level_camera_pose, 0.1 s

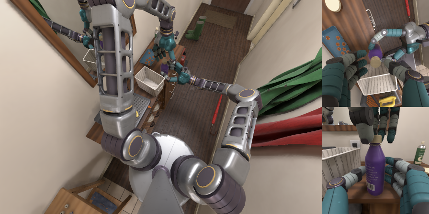R 39 932 749, -90 0 43, 43 0 90, 60, tips 0 -46 232, 37 42 234, 0 42 234, -37 42 234. L 31 811 753, -1 100 -2, 66 -1 -75, 60, tips 0 46 232, 37 -43 235, 0 -43 234, -37 -43 235. Camera 1020, 0 92 39, 100 0 0
R510733437410500543543500590060t500500500i500500500m500500500r500500500 L508703438499600498566499425060t500500500i500500500m500500500r500500500

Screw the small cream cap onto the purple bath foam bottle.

R510733437410500543543500590045t500523494i500487497m500487497r500487497 L508703438500600499582500443061t500501500
